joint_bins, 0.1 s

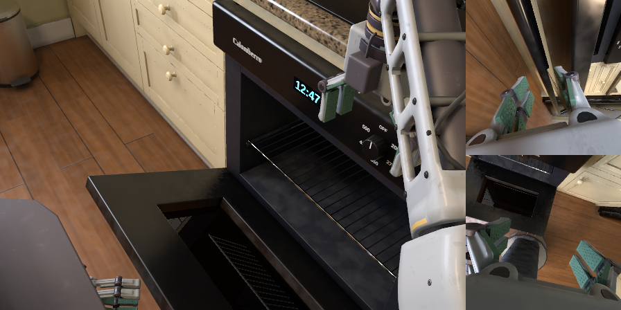R joints 81 20 -59 82 76 -115 56, 611 -68 950, 0 0 -100, 0 -100 0, 112. L joints -23 26 -20 65 -2 45 111, 351 273 355, 86 -46 -21, 24 0 97, 51. Torso joints 180. Camera 211 -359 1339, 41 62 -67, 83 -56 0

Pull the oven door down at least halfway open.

128 128 128 128 128 128 128 255 118 133 132 137 131 130 127 207 128
